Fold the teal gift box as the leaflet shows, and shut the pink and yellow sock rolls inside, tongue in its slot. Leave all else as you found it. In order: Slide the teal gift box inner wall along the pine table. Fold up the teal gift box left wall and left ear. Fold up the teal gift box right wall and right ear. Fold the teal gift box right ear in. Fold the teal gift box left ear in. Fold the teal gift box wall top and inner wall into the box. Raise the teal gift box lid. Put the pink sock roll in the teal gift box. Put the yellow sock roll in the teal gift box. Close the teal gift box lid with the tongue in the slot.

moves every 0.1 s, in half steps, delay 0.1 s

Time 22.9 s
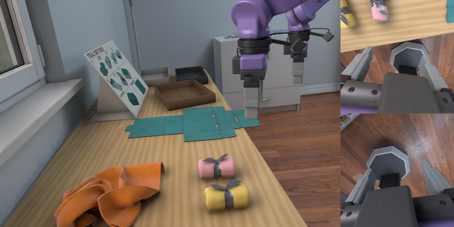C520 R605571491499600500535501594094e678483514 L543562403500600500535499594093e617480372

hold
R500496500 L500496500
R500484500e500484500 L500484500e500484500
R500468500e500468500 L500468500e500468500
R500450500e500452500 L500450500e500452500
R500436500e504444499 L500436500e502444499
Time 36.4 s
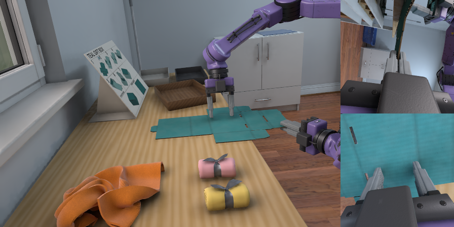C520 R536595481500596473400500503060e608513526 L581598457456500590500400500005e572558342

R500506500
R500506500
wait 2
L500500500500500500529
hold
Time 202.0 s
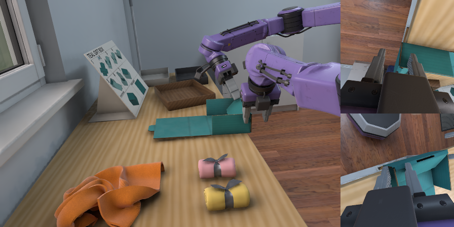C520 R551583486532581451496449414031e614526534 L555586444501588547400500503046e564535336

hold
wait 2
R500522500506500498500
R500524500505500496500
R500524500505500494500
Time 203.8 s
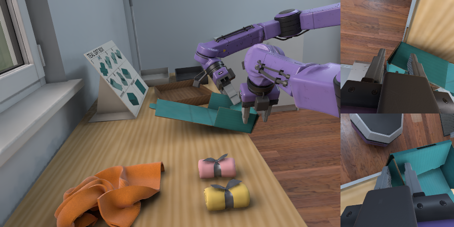C520 R551587486540578452491451413030e610528529 L555586445501588547400500503046e564535336

hold
hold
hold
L500498500502500501500
L499496498506502505500
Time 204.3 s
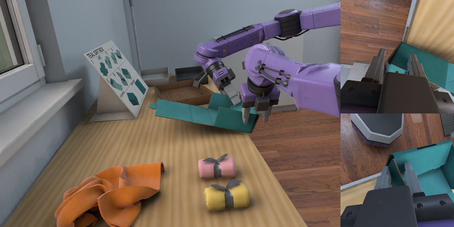C520 R551587486541578452491452413030e610528528 L555586445501588547400500503046e565535335

L499492496509502508500
L498490492512502511500
L498484492515502515500
L498480494518502518512
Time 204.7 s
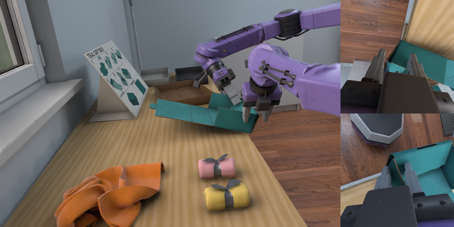C520 R551588486541578452491452413030e610528528 L555585444498586551400495504046e566534333

L502480499520502517500
L506480505520502519500
L510482512520502519500
L512482519520502519500
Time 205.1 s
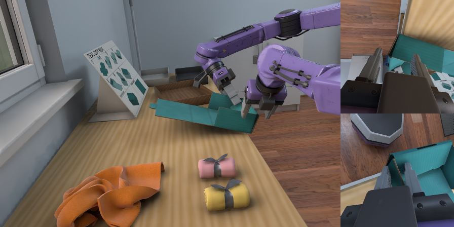C520 R551588486541578452491452413030e610528528 L555581444489578561402483504058e570534327

L513484525520502517500
L514484527520502517500
L512488528520502517500
L508494529520502517500
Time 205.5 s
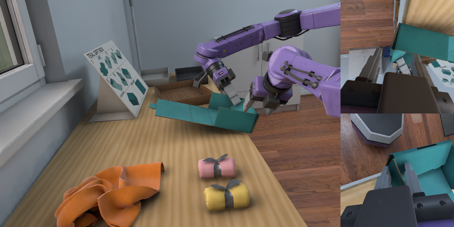C520 R551588486541578452491452413030e610528528 L557579448483571568403474503058e571535327

L504500528517502516500
L499506527515502515500
L496508522512502513500
L494510516509502510500
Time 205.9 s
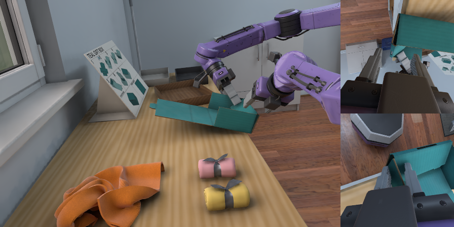C520 R551588486541578452491452413030e610528528 L558579453477562575406465501058e571539328

hold
L497504503
hold
L498500501
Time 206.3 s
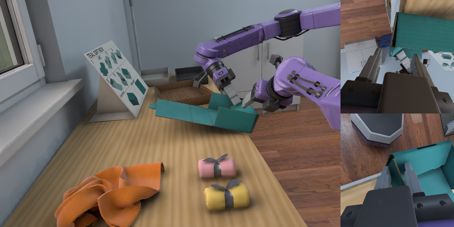C520 R551588486541578452491452413030e610528528 L557580454476560577407462501058e571540328

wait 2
L499502504502500499500
L496504509
L494508514504500499500
L491510519504502501500
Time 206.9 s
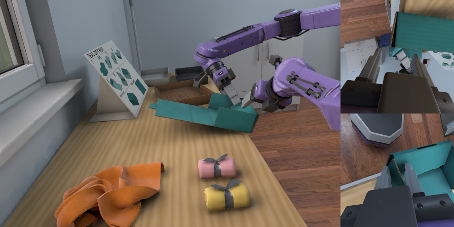C520 R551588486541578452491452413030e610528528 L557580455476559577407462500058e571540329

L490512524506502500500
L492514529506504500500
L490516530506502500500e496524522
L489518532506502500500e496528524
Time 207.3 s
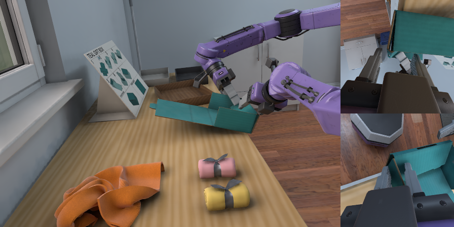C520 R551588486541578452491452413030e610528528 L555583459478556579407462501058e570543332

L489520532
L489522534504502499500
L489520534
L492520536
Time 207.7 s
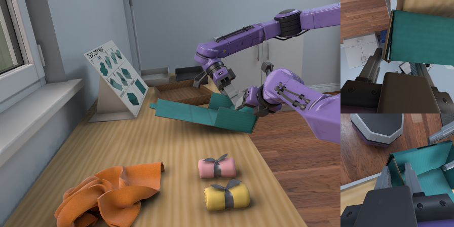C520 R551588486541578452491452413030e610528528 L553586464478554581407462501058e569547336

L490518532
L491516527
L492512521
L494510516
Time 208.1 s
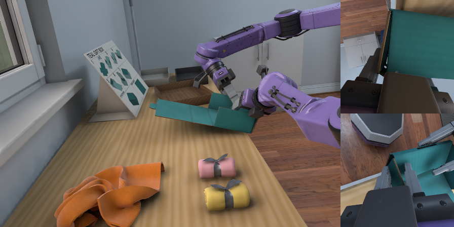C520 R551588486541578452491452413030e610528528 L552588469479554581407463501058e568549340

L499508511
L502506506500498500495
hold
L501506504500500500490
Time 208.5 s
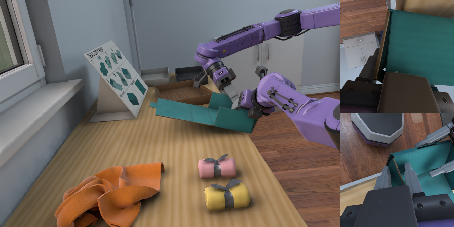C520 R551588486541578453491452413030e610528528 L552589470478555581407463501053e567550342

L501504504
L501504502502500501495
L501504502
L501504502502498499495
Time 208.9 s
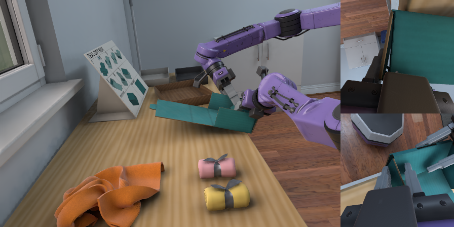C520 R551588486541578453491452413030e610528528 L553589470478555581407462501044e567550342

L501506502
R500502500 L501506502502500499494
L503506503
L501506504502500501495
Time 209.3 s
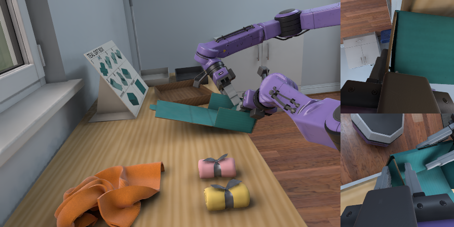C520 R551588486541578453491452413030e610528528 L554590470479555581407463501035e567551342

L503508503
L503508503500500500496
L505508503
L503508503502500499494
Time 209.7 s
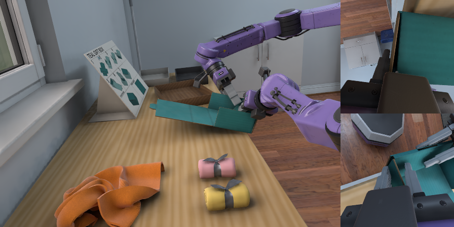C520 R551588486541578453491452413030e610528528 L554590470478555581407462501029e568551342

L504506501
L502506501
hold
hold
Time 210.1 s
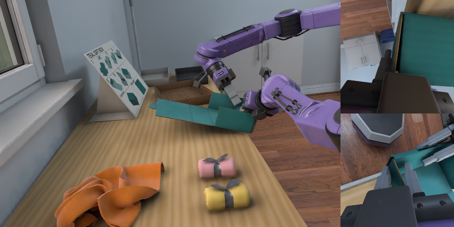C520 R551588486541578453491452413030e610528528 L555590470478555581407462501024e568551342

hold
L500504500502500499496
hold
L498504501
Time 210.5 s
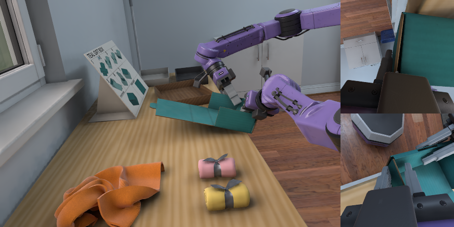C520 R551588486541578453491452413030e610528528 L555590470478555581407462500020e568552342

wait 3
L500504500
L502506501500500500496
hold
L502506501
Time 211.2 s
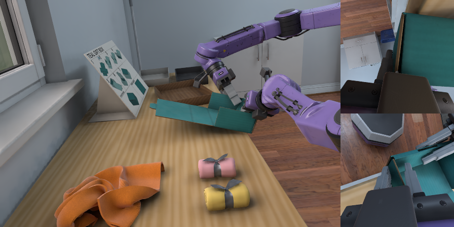C520 R551588486541578453491452413030e610528528 L555591470478555581408462501017e568552342

hold
hold
hold
L501504502501500498495
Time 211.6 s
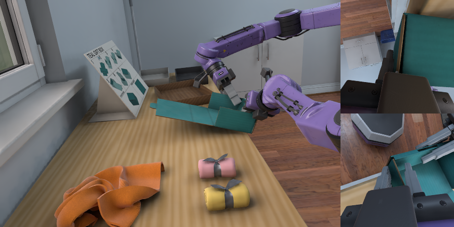C520 R551588486541578453491452413030e610528528 L555591470478554581408462500017e568552342

L502506501
hold
L500504500
L500504500
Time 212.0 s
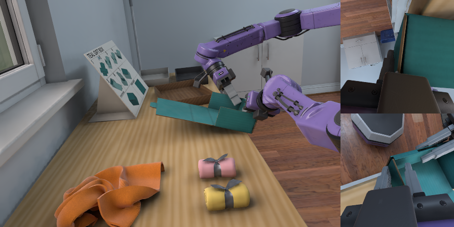C520 R551588486541578453491452413030e610528528 L556591470478554581407462500015e568552342

L500504500500500500494
hold
L500504500500500500494
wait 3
R497496503
R495492506
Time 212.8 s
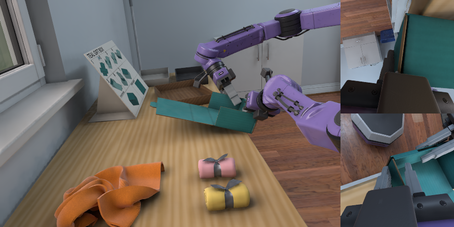C520 R551588486541578453491452413030e610528528 L556591470478554581407462500014e568552342

R491482507
R492474509 L500504500500502500500
R493466506
R493460506
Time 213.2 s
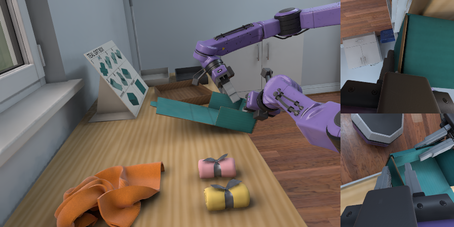C520 R550584487541578453491452413030e610526528 L556591470478554581407462500014e568552342

R495454506
R495452506
R495454504
R494462502
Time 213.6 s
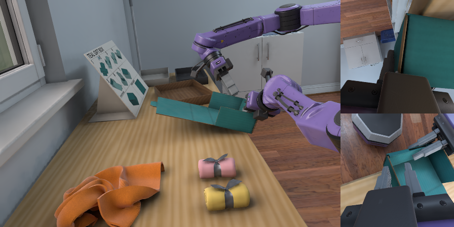C520 R549577488541578453491452413030e610522529 L556591470478554581407462500014e568552342

R494470502 L498502501
R499478502 L498498501501500498500
R499486502501500502500 L496496501501500496500
R498492501501502504500 L494492502500500494500
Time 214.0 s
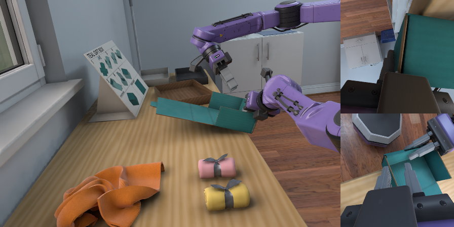C520 R549572488541578453491452413030e610519529 L556591470479555581407463500014e568552342

R496496495502502506500 L492490500500500494500
R496498493503500510500 L489488497500500494500
R493498490505500511500 L486490494500500494500
R491498490506500513500e507502510 L483492490500500494500e498490494
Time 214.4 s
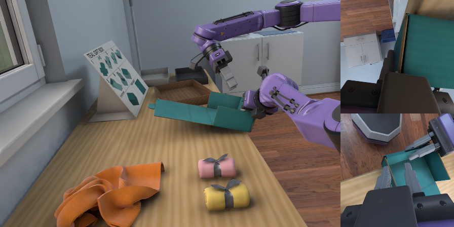C520 R548572488538580453492453412030e611519530 L554589470480555581406466500014e567550342

R490498488506500513500 L481494491500500494500
R491498490506500515500 L479494492
R493498490506500515500 L479494492501500496500
R491496490506502515500 L481494491501500496500
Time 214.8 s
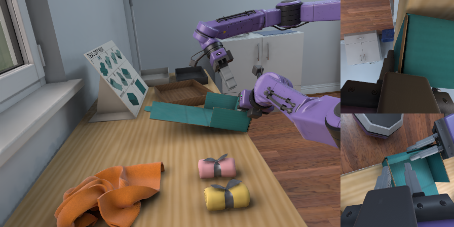C520 R547572486531584456496455411030e612519531 L551588469482556581405470500014e567549341

R492496488506502515500 L480496489500500494500
R492494488506502515500 L478498490
R491496490506500515500 L476498488499500496500
R491496490504500515500 L478500488499500496500
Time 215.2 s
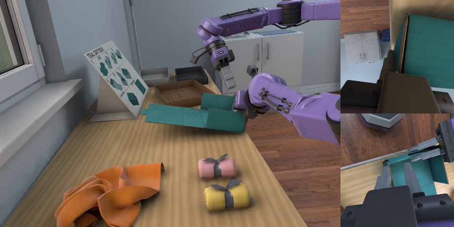C520 R545571484523588460499459409030e613517533 L547588467484556581404473500014e566546340

R491498490504500513500 L481498491
R493498491503500512500 L485500492
R494498493505500509500 L490504495
R494498495504500507500 L494506495
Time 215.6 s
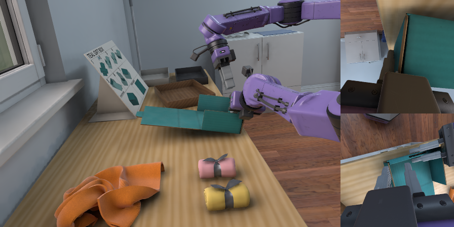C520 R544571482517591462502461408030e614517534 L545588466485557581403474500014e566544339

L497504497
hold
hold
hold
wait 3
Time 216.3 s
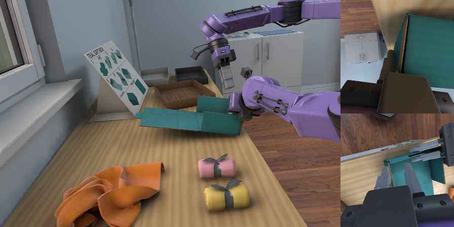C520 R544570482515591463503462408030e614517534 L544589465485557581403474500014e566544339

L502498499
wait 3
R500500500502500499516 L500500500501500498500
R498502501506500498500 L500500500500500494500
R494504500510502499500 L498502501500500492500
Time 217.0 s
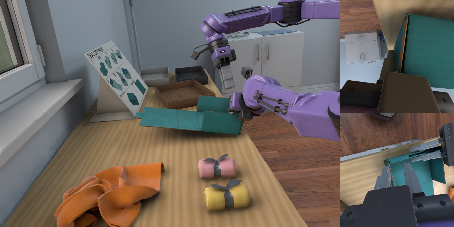C520 R544570482515592463502462408038e614517534 L545588465485557581403474500014e566544338

R489506499514502498500 L498502501499500488500
R485508498518500499500 L496502501500500485500
R482510497520500496500 L494502500499500482500
R480512497522500498500 L494502500501502481500
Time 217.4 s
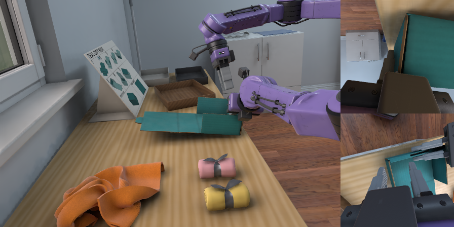C520 R542571482516594469501468405046e612515532 L544589465488558581402480500014e565543339

R480512497522502498500 L494502500501502481500
R480512497522502498500 L494500500501500483500
R480512497522500498500 L496500499500500485500
R481514499522500498500 L496500499501500487500
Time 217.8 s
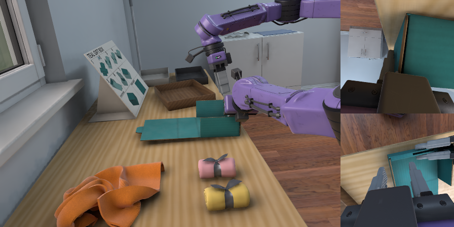C520 R539574481518597482501481402046e607513524 L543589465496558581400492500014e564542340

R483514499522500498500 L498500499499500490500
R485518498520502498500
R487522498518502497500
R491528496514500498500
